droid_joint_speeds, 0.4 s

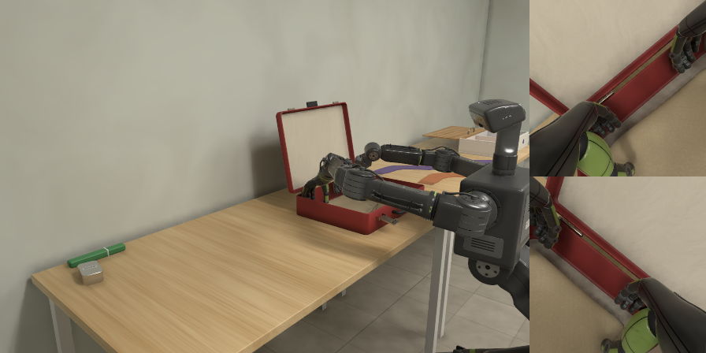R joints 91 29 -84 67 71 -62 36, 676 -151 50, 2 9 -100, 99 12 3, 56, tips 15 11 124, 21 83 125, 4 81 125, -13 82 121, -27 85 109. L joints 100 15 -99 61 80 -56 44, 674 42 55, 1 -9 -100, -99 17 -2, 56, tips 15 -11 124, 21 -82 125, 4 -82 125, -13 -83 121, -28 -85 109. Torso joints 221. Base. Camera -312 1410 628, 66 -70 -26, -73 -68 -2

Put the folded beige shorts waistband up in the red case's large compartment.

[-0.01, 0.06, 0.00, 0.13, -0.15, 0.10, 0.11, 0.41, 0.000, 0.000, 0.000, 0.000, 0.000, 0.000, 0.000, 0.000, 0.000, 0.000, 0.000, 0.000, 0.000, 0.000, 0.000, 0.02, 0.06, -0.04, 0.16, -0.20, 0.12, 0.20, 0.42, 0.000, 0.000, 0.000, 0.000, 0.000, 0.000, 0.000, 0.000, 0.000, 0.000, 0.000, 0.000, 0.000, 0.000, 0.000, 0.000, 0.000, 0.000, 0.000]
